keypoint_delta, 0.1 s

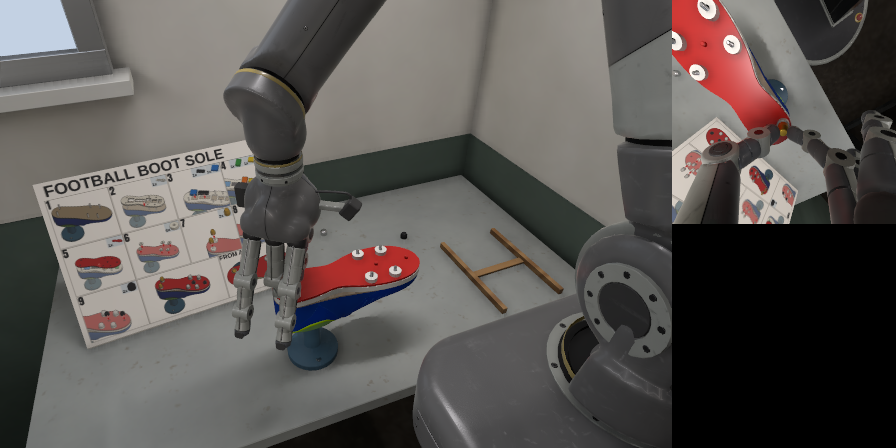R -74 457 492, 0 100 0, -28 0 -96, 8, tips 0 -18 175, 30 107 171, 0 13 178, -30 102 173. Base. Camera 656, -1 59 81, 100 2 0

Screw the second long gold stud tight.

R500500500506500488495500512t500509497i500498501m500488494r500498501
